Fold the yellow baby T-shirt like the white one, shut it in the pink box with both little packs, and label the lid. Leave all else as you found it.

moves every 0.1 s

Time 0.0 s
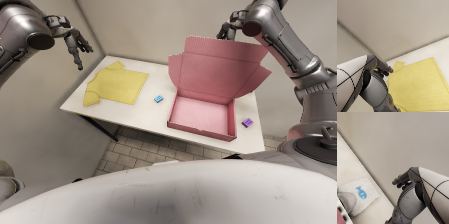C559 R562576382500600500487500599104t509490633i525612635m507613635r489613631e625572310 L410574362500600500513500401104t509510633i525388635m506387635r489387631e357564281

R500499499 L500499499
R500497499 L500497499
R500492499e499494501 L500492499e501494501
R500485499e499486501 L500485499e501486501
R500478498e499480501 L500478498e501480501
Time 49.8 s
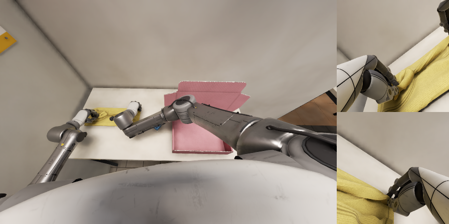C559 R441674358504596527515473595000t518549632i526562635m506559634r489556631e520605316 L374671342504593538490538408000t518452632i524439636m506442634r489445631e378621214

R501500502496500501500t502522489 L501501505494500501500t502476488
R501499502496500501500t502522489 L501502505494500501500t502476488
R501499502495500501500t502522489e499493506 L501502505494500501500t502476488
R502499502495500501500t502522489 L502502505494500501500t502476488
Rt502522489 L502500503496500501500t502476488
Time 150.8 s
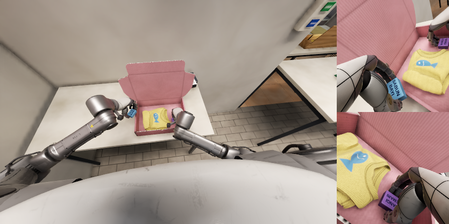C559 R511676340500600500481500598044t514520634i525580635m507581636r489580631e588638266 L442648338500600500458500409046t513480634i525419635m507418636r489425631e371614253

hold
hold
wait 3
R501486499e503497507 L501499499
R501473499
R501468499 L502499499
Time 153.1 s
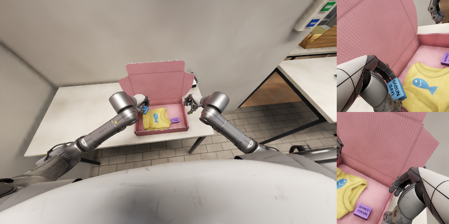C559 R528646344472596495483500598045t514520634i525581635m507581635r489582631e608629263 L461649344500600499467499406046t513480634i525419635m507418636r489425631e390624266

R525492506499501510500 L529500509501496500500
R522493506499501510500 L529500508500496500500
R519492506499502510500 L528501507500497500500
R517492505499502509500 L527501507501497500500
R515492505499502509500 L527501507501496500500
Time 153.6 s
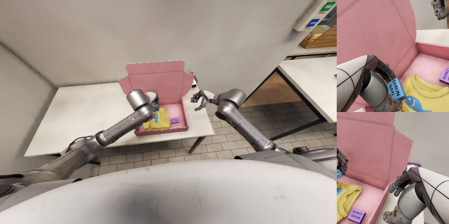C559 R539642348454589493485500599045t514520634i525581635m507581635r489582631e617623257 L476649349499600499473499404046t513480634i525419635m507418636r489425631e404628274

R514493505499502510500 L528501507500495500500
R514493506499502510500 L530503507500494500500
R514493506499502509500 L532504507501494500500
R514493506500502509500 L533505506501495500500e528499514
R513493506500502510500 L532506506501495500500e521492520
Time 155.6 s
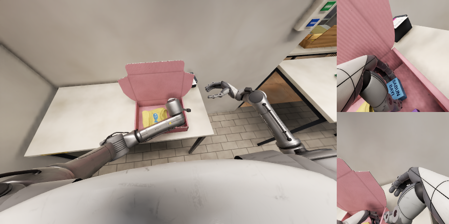C559 R559630363409542497497500600045t514520634i525581635m507581635r489582631e625616252 L509673358500600500501500400046t513480634i525419635m507418636r489425631e437631281

hold
R499499498
hold
hold
R498499499
L498499499
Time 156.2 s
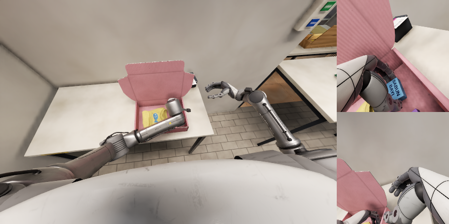C559 R559630362409542497496500600045t514520634i525581635m507581635r489582631e625616252 L509673358500600500501500400046t513480634i525419635m507418636r489425631e437631281

Lt504487498i498508499m500506498e499498504
R499499498
hold
hold
hold
L499501499
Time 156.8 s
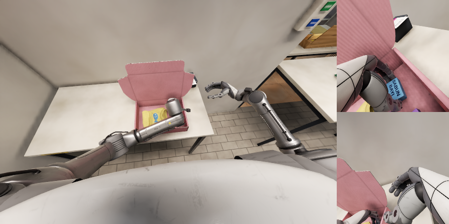C559 R559630362409542497496500600045t514520634i525581635m507581635r489582631e625616252 L508673358500600500501500400045t513481634i524419636m507419635r489425631e436631282

L499503499
L500503499
L500502499
L499502499
L499502499
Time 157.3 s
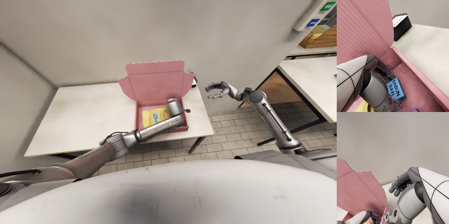C559 R559630362409542497496500600045t514520634i525581635m507581635r489582631e625616252 L508675358500600500501500400045t513481634i524419636m507419635r489425631e436631281

L499502499
L500502499
hold
R499499499
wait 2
Lt502493499i500504499m500503499
Lt500499500i500500501m500501500
Lt500501500i500499500m500499500r500499500
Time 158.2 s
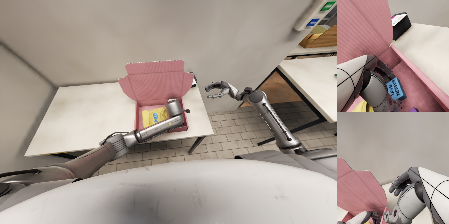C559 R559630362409542497496500600045t514520634i525581635m507581635r489582631e625616252 L509676358500600500501500400047t513481634i524419636m507418635r489425631e436631281

hold
Lt500501500i500499500m500499500r500498500
L499499499t500501500i500499500m500499500r500498500
Lt499505500i500495500m500495500r500494500
Lt499503500r500492500
Lm500497500r500491500
Li501499500
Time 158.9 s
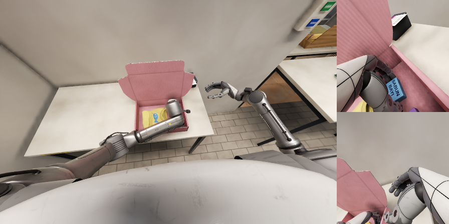C559 R559630362409542497496500600045t514520634i525581635m507581635r489582631e625616252 L508676358500600500501500400057t513486634i524413636m507413635r489414631e436631281

Lt500499500
hold
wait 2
L499487499
L499475499
L499470499
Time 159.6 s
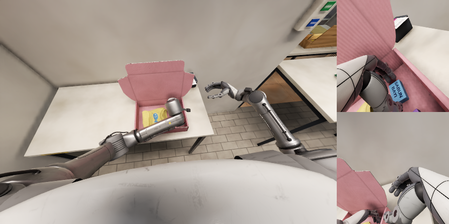C559 R559630362409542497496500600045t514520634i525581635m507581635r489582631e625616252 L508671358500600500501500400056t513485634i525413636m507413635r489413631e436631282

L499472498500499500500e500495509
L499474498
L498476498
L498478499
L498480498
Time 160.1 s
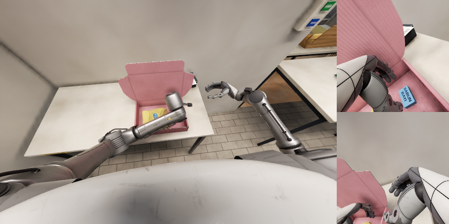C559 R559630362409542497496500600045t514520634i525581635m507581635r489582631e625616252 L508658357500600500502500400056t513485634i525413636m507413635r489413631e436629285

L494483497500500498500
L489485495500500495500t500498500i500502500m500502500r500502500
L481487492500499494500t501495500i500505500m500505500r500505500e480503493
L474487490500499494500i500505500r500505500e471500494
L468489489500500494500t500498500i500502500m500501500e466501491
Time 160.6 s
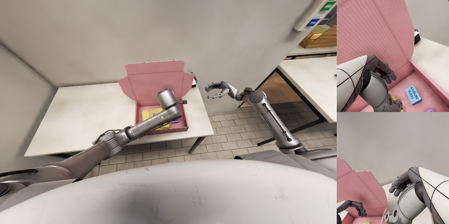C559 R559630362409542497496500600045t514520634i525581635m507581635r489582631e625616252 L501651355508600500503500400048t513481634i525417636m507417635r489417632e428630283

L464490488500500494500t500493499i500504499m500502500e465503485
L461491487500499494500t500499499i500502499m500501500e465504481
L459491486500499495500t500494499i500504499m500502500
L458491486500500495500t500502500i500499500
L458491487500500494500
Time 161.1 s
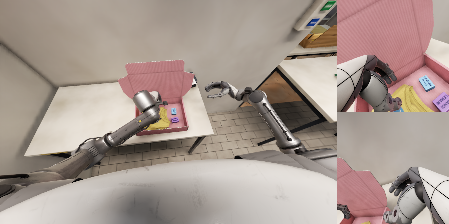C559 R559630362409542497496500600045t514520634i525581635m507581635r489582631e625616252 L484646349517599501503500400041t514477634i525421635m507418635r489418632e409631272

L460492489500500494500
L462492491500499494500
L465492492500499492500e468493477
L466492493500499490500
L466492493500500489500
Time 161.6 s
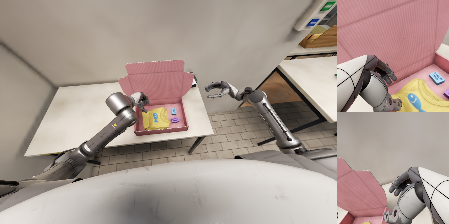C559 R559630362409542497496500600045t514520634i525581635m507581635r489582631e626616252 L464642344531595501504500400044t514479634i525419635m507419635r489418632e392629258

L467492494501500489500
L467493494501500489500
L467494494501499489500
L468494494500499489500
L468494494500499489500
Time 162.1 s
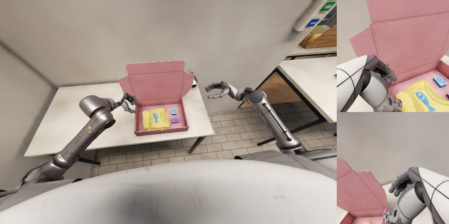C559 R559630362409542497496500600045t514520634i525581635m507581635r489582631e626616252 L448638342550587502505500400044t514479634i525419635m507419635r489418632e379624244

L468494494500499490500
L469494494501500490500
L470494495501500489500
L470494496501499489500
L470495497501497488500
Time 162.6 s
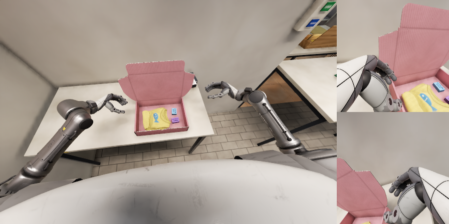C559 R559630362409542497496500600045t514520634i525581635m507581635r489582631e626616252 L433635340565576504505500400044t514479634i525419635m507419635r489418632e368615231

L471495498501496487500
L472495500502495486500
L472495502502494486500
L472496504502494486500
L473496506502494486500
